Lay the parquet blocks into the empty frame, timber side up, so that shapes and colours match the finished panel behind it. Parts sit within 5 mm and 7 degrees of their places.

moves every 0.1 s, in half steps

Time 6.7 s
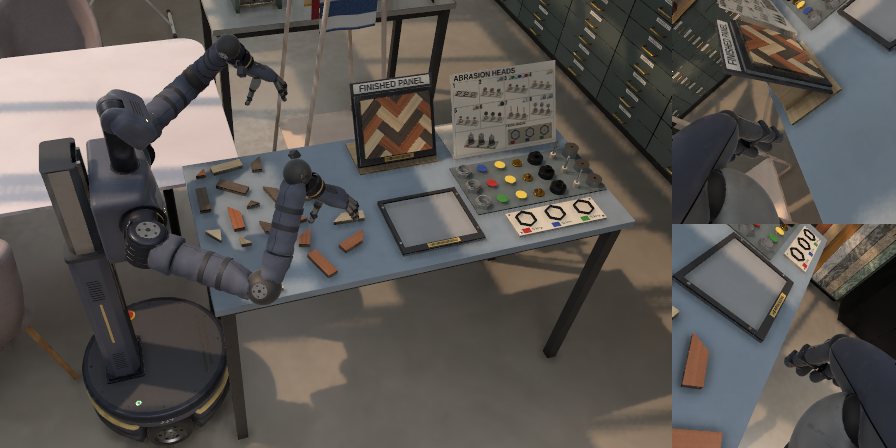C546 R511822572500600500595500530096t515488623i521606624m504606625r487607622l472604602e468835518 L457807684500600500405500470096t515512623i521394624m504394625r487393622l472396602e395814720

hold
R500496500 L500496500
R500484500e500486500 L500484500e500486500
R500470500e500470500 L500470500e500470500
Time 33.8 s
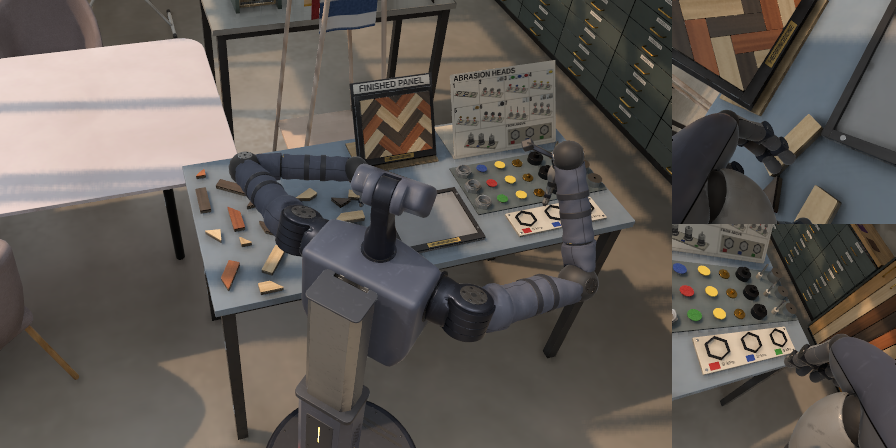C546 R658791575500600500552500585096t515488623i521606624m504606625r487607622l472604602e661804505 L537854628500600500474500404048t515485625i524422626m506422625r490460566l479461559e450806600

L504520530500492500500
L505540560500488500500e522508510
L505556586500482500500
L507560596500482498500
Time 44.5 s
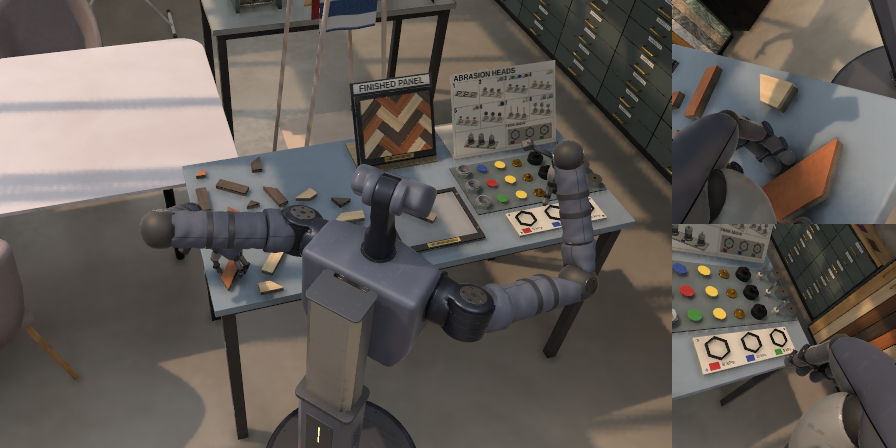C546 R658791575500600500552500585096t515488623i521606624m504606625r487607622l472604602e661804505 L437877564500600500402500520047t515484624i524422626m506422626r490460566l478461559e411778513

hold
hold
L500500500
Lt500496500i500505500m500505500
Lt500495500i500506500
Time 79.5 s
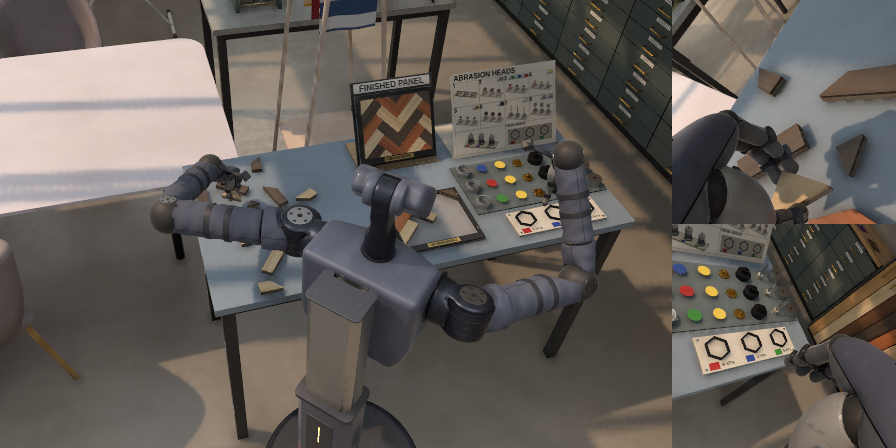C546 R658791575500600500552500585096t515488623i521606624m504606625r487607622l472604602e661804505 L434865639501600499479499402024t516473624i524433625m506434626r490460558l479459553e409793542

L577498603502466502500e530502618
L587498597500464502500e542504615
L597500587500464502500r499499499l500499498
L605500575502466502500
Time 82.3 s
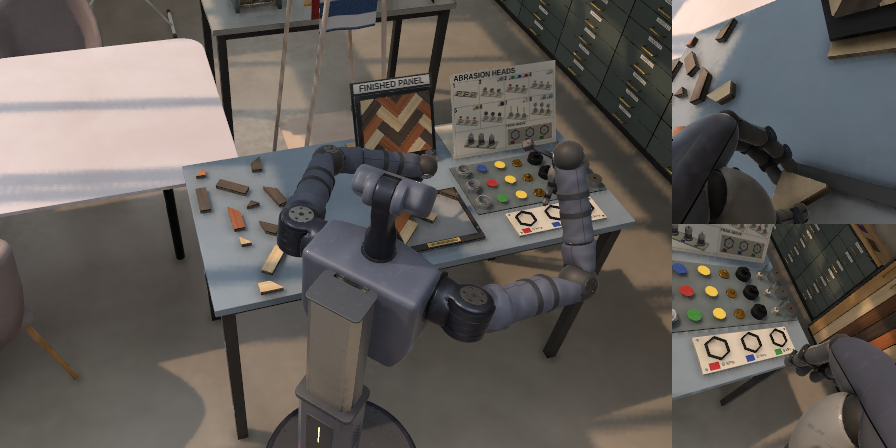C546 R658791575500600500552500585096t515488623i521606624m504606625r487607622l472604602e661804505 L560869642500600500589500454024t516473624i524434625m506434626r490457556l478458550e507804610

L504522500
L504522500
L502516500t499488497m500507497
L498508500
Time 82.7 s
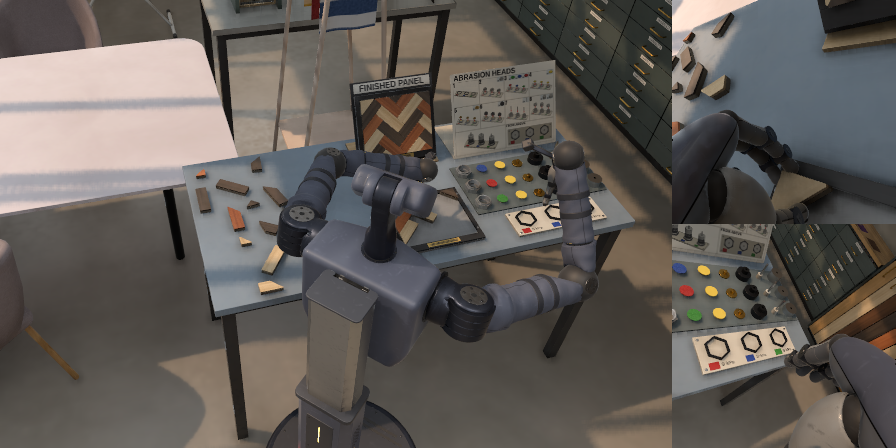C546 R658791575500600500552500585096t515488623i521606624m504606625r487607622l472604602e661804505 L560873642500600500589500455024t515473624i524434625m506434626r490457556l478458550e509807609

L498504500
L498502500
hold
hold
Lt500494499i500503500m500504499
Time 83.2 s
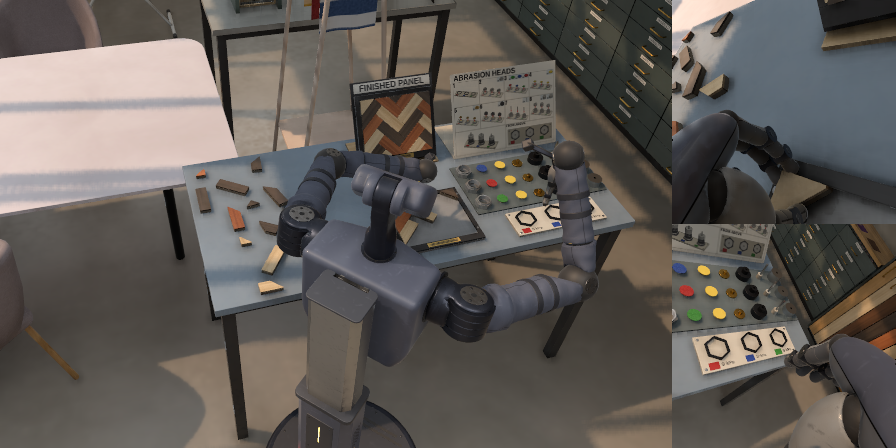C546 R658791575500600500552500585096t515488623i521606624m504606625r487607622l472604602e661804505 L560874642500600500589500455024t515473624i524434625m506434625r490457556l478458550e508807609

Lt500499500i500500501m500501500
Lt500501500i500498500m500498500
Lt500502500i500497500m500497500
Lt500503500i500495500m500496500
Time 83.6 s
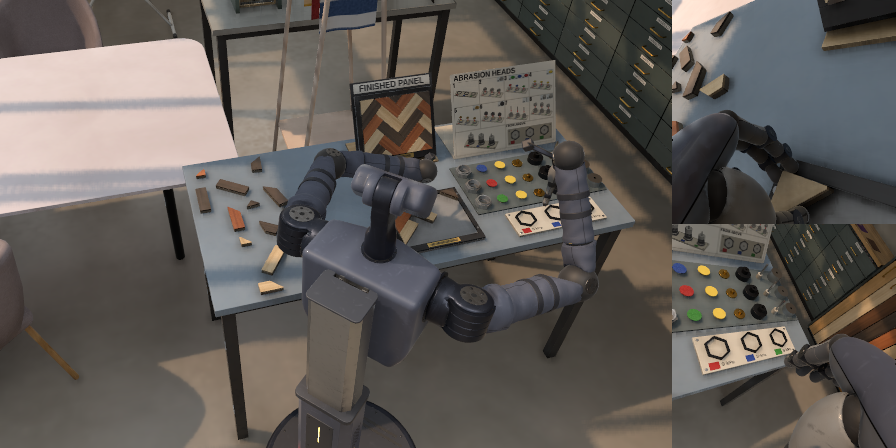C546 R658791575500600500552500585096t515488623i521606624m504606625r487607622l472604602e661804505 L560874642500600500589500455028t515475625i524432625m506432625r490457556l478458550e508807609

Lt500508500i500491500m500491500r500501502l500501501
Lt500509500i500487500m500488500r500503503l501502505
Li499487499m500488499r500502506l500502504
Lr500501504l501502506
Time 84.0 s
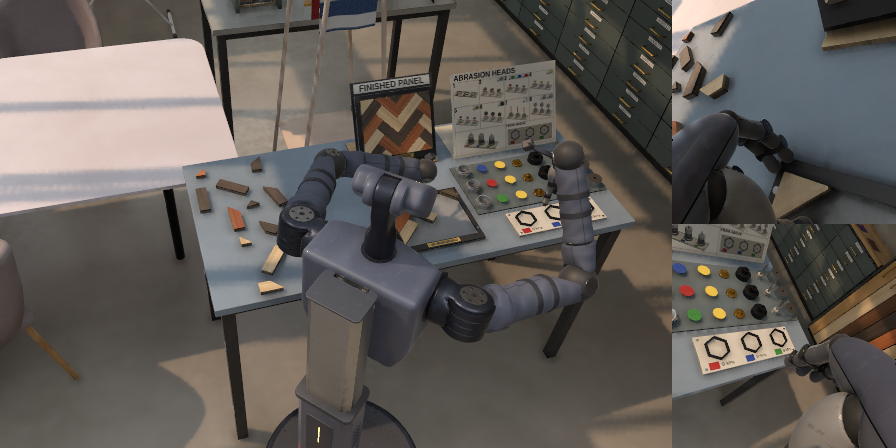C546 R658791575500600500552500585096t515488623i521606624m504606625r487607622l472604602e661804505 L560874642500600500589500455050t515484625i524419625m506420625r490460560l478460555e508807609

Li500501500m500496500
L500494500i500504501m500502501r500500502l501501504
L500484500m500504501r500500502e498486502
L494474500500498498500i500502500r500500502e494480506
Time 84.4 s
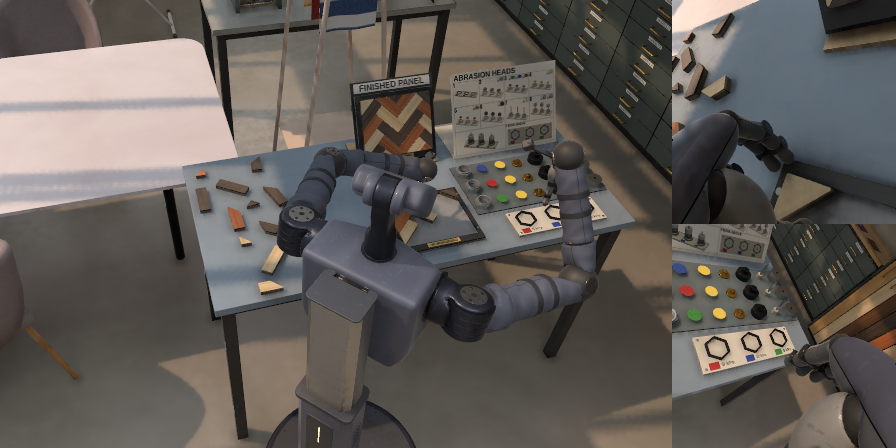C546 R658791575500600500552500586096t515488623i521606624m504606625r487607622l472604602e661804505 L560872642500600500589500455049t515485625i523421626m506421626r490460563l479461559e508806609

L486464500500496500500r500500502e482474506
L468466498500492500500r500500502e474468510
L446478499500486500500r500500502e454466511
L418492499500484500500e432466511
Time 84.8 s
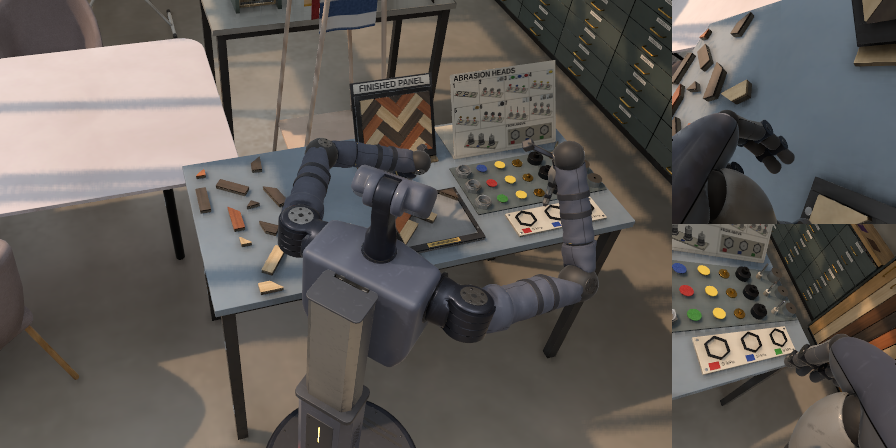C546 R658791575500600500552500586096t515488623i521606624m504606625r487607622l472604602e661804506 L551866642500600500592500462048t515485625i524422625m506422626r490460566l479461559e502800611

L392496502500484500500e412474509
L376498500500484500500e396486503
L372500500498482500500e388494494
L372500500498482500500e390494486
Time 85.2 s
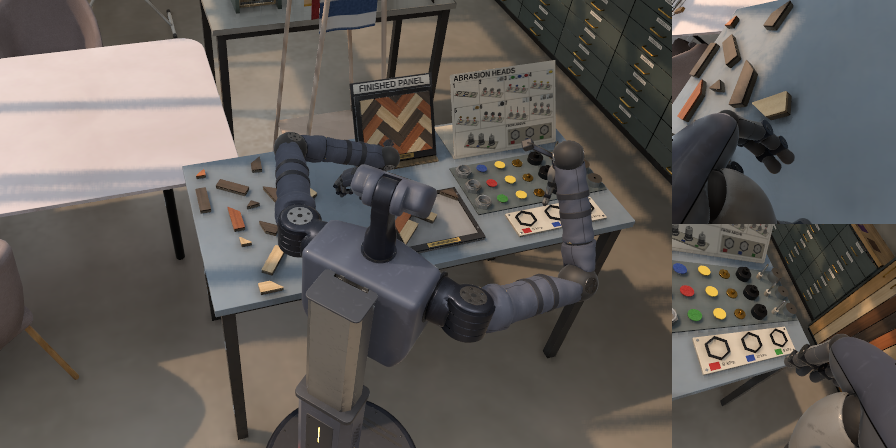C546 R658791575500600500552500586096t515488623i521606624m504606625r487607622l472604602e661804506 L525866642501600500597499474048t515485625i524422625m506422626r490460566l479461559e480796611

L374500500500484500500e396492479
L374502498500484502500
L374500500500484502500
L372498500500482500500
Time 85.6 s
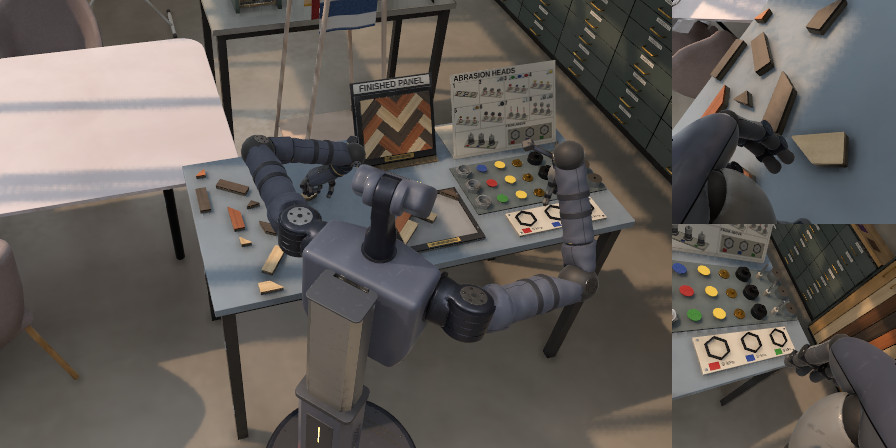C546 R658791575500600500552500585096t515488623i521606624m504606625r487607622l472604602e661804505 L498866642500600500599500485048t515485625i524422625m506422626r490460566l479461559e458795605

L372500500498482500500
L372500500498484502500
L372500500500484502500
L374500498500484500500
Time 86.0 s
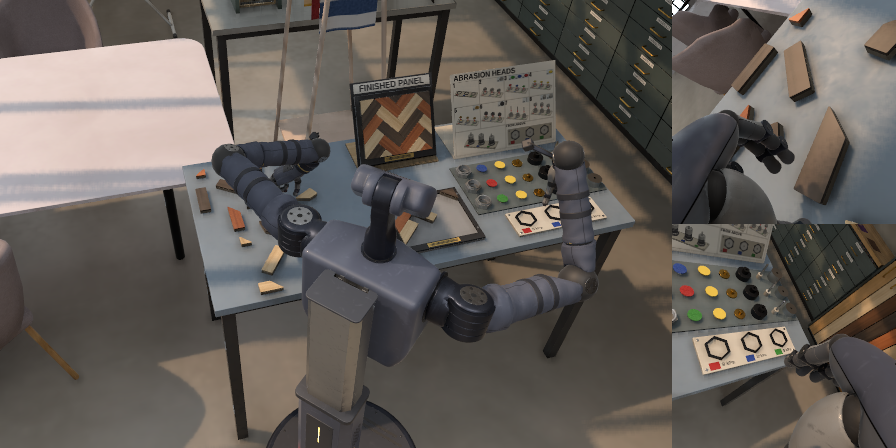C546 R658791575500600500552500586096t515488623i521606624m504606625r487607622l472604602e661804505 L471866642500600500600500498048t515485625i524422625m506422626r490460566l479461559e439795594

L374500498500482500500
L372500500500482502500
L372498500500484502500
L374498500502484500500
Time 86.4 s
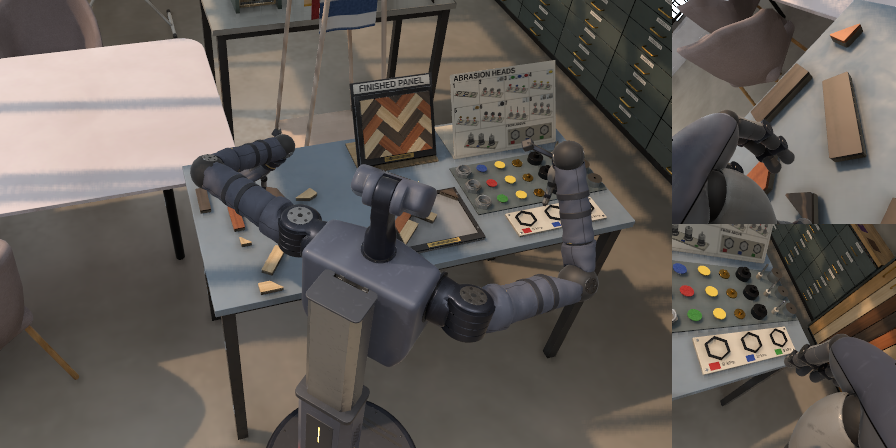C546 R658791575500600500552500585096t515488623i521606624m504606625r487607622l472604602e661804505 L444866641500600499599500510048t515485625i524422625m506422626r490460566l479461559e427795582

L374500500502484500500
L376502500500482502500
L382504500500482502500
L398510499500484500500
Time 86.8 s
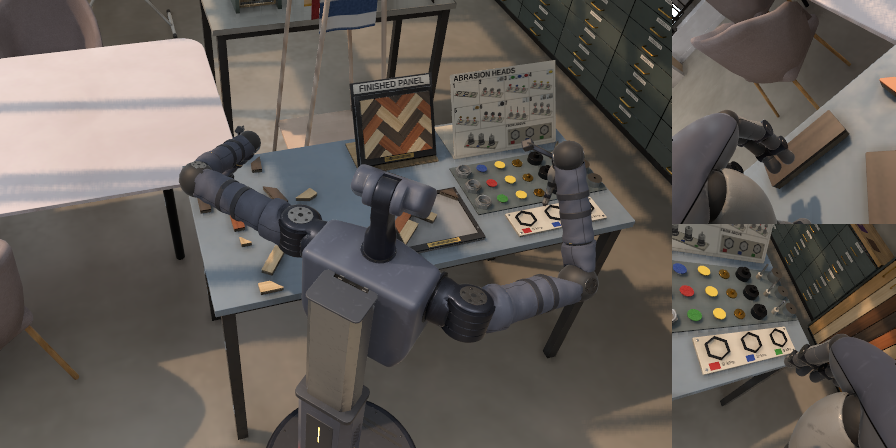C546 R658791575500600500552500585096t515488623i521606624m504606625r487607622l472604602e661804505 L418867641500600500597500523048t515485625i524422625m506422626r490460566l479461559e421794574

L416518499500486500500
L440520499500490502500
L464518501502492502500
L484514500
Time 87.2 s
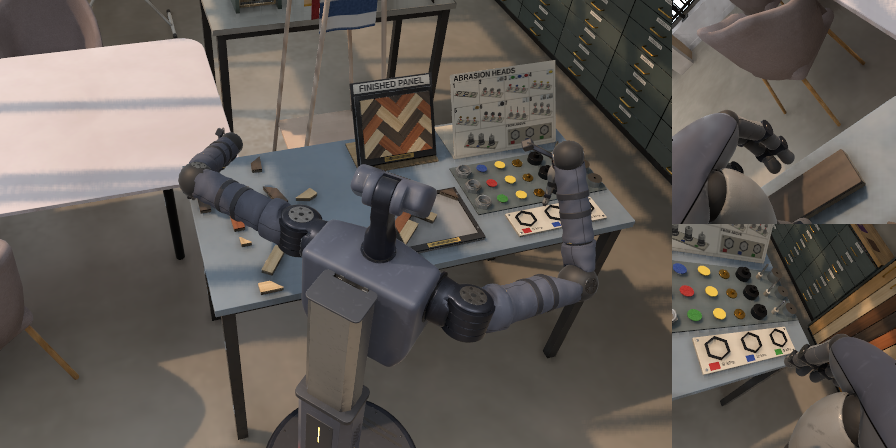C546 R658791575500600500552500585096t515488623i521606624m504606625r487607622l472604602e661804505 L406871641500600500595500530048t515485625i524422625m506422626r490460566l479461559e421794573

hold
hold
hold
hold
L498514500
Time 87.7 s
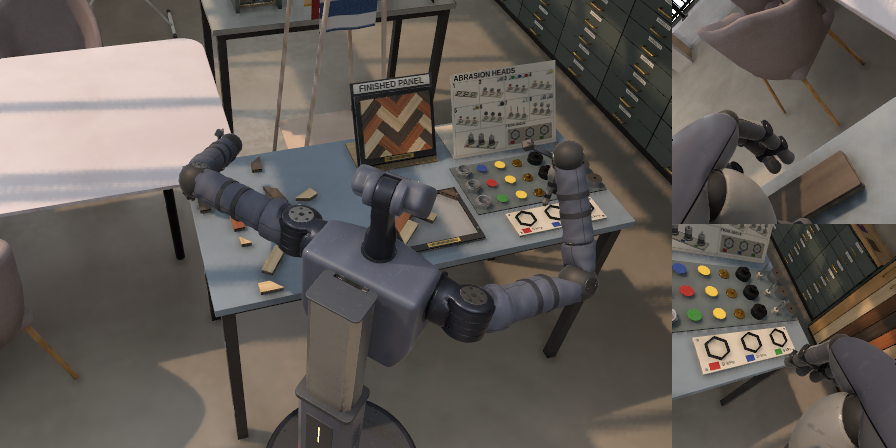C546 R658791575500600500552500585096t515488623i521606624m504606625r487607622l472604602e661804505 L406871641500600500595500530048t515485625i524422625m506422626r490460566l479461559e421795574

L498526500
L500524502
L500516502
L500508500
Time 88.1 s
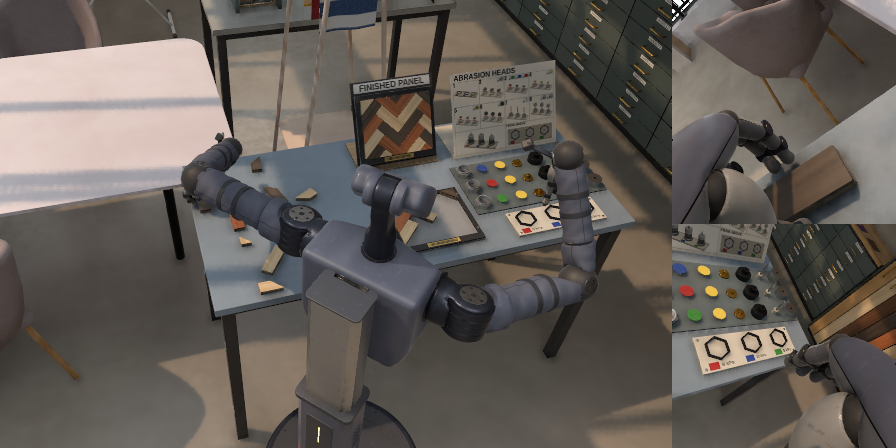C546 R658791575500600500552500585096t515488623i521606624m504606625r487607622l472604602e661804505 L406876641500600500595500530048t515485625i524422625m506422626r490460566l479461559e422795575

hold
hold
Lt500495500i500505500m500505500
hold
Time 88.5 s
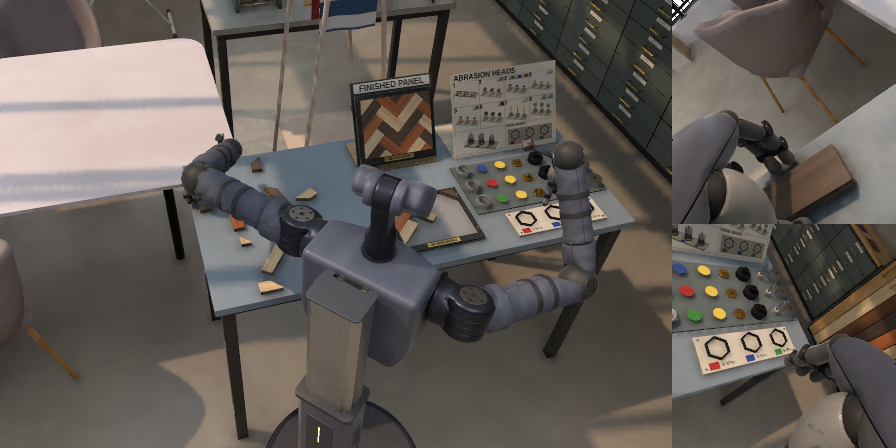C546 R658791575500600500552500585096t515488623i521606624m504606625r487607622l472604602e661804505 L406876641500600500595500530044t515483625i524424625m506424626r490460566l479461559e422795576

Lt500495500m500505500
Lt500495500i500504500m500506500
Lt500495500i500504500m500505500
Lt500495500i500504501m500506500
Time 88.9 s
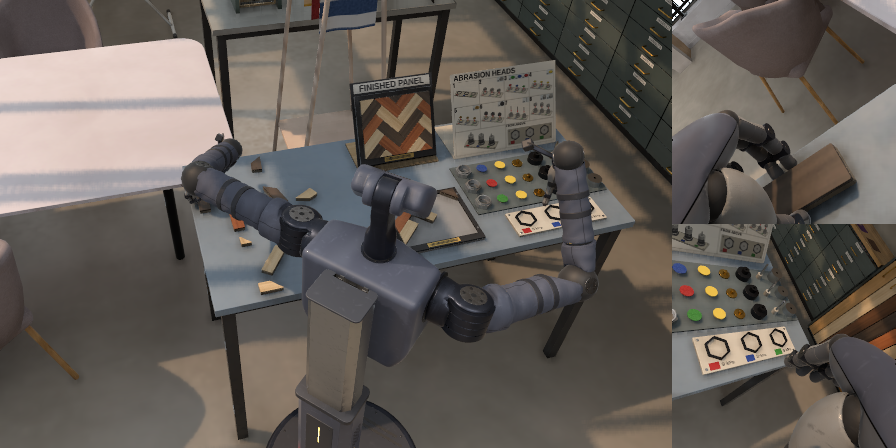C546 R658791575500600500552500585096t515488623i521606624m504606625r487607622l472604602e661804505 L406876641500600500595500530034t515478625i524429625m506430626r490460566l479461559e422795576

Lt500499499i500504500m500501499
Li500505500m500500499
L500496500t500494499i500502499m500503499
L500486500t501486498i500504499m500506499r500500498l500499499
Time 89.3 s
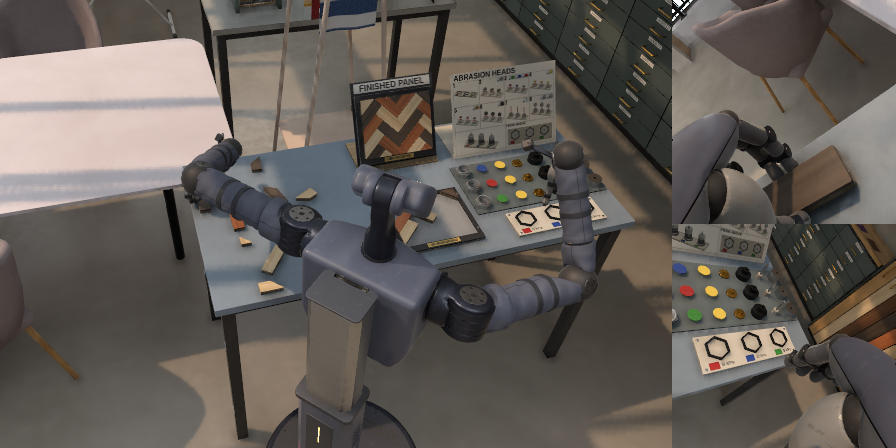C546 R658791575500600500552500585096t515488623i521606624m504606625r487607622l472604602e661804505 L406876641500600500595500530033t515478624i524431626m506431625r490460566l479461559e422795575

L506474498500502500500t502480496i499507498m500509498r500500497l501500497
L514464498500510500500t502480495i499509498m500510497
L532458496500522500500r500500497l501500497
L556460493500534500500r500500497
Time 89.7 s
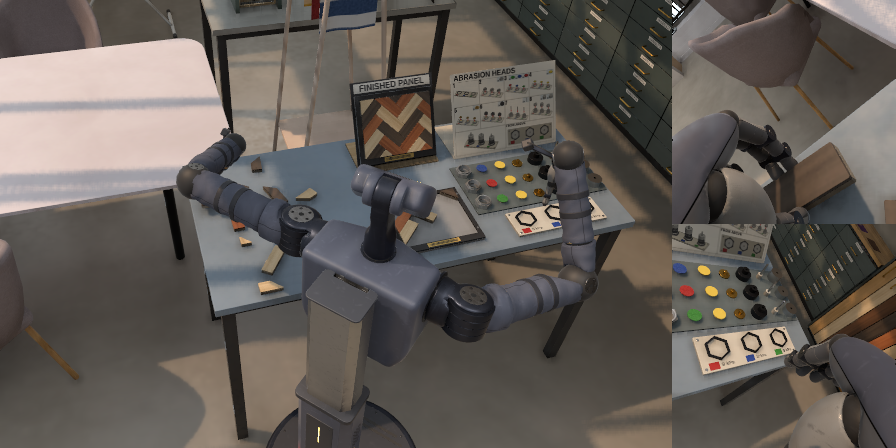C546 R658791575500600500552500585096t515488623i521606624m504606625r487607622l472604602e661804505 L411868641500600500598500519030t515476624i524431625m507431626r490460562l479461556e420794572

Re500500498 L582472491500540500500l500500498e486502474
L608484488500544500500m499511496r500500497l500500498
L624492488500544500500
L628498486498544500500r500499497l500499498
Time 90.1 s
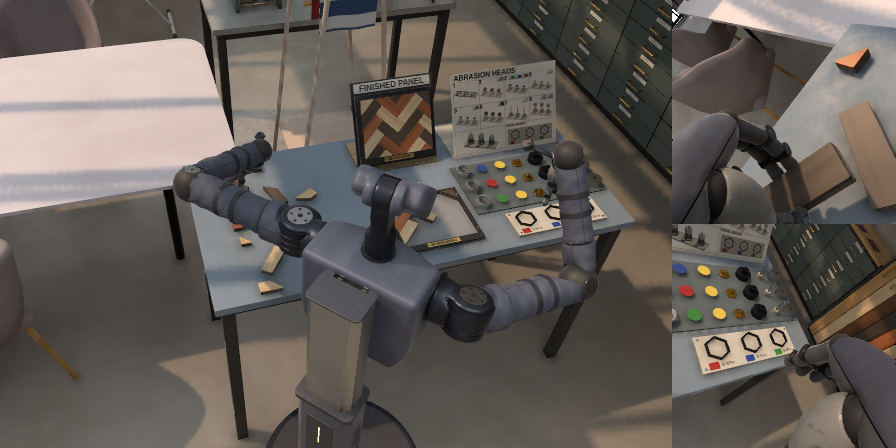C546 R658791575500600500552500585096t515488623i521606624m504606625r487607622l472604602e661804505 L434865638500600500599501487030t515476624i524431625m506431626r490460559l479461554e418794569

L630500486498544498500
L630500486500544498500
L630500486500544500500r499499499l500499499
L628500486500544500500
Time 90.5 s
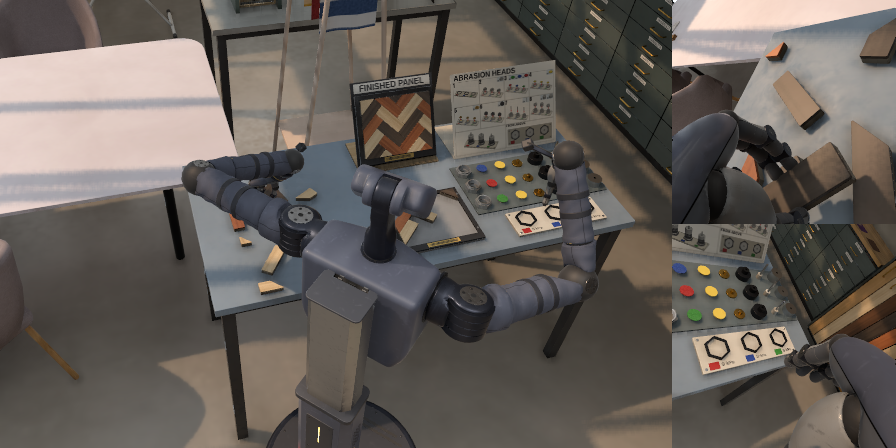C546 R658791575500600500552500585096t515488623i521606624m504606625r487607622l472604602e661804505 L462865635499600500590501456030t515476624i524431625m506431626r490459557l479460552e422795576

L628500486500544498500
L630500486500544498500r500499499l500499499e547500557
L630500484500544500500e557498563
L630500486500544500500e565498563
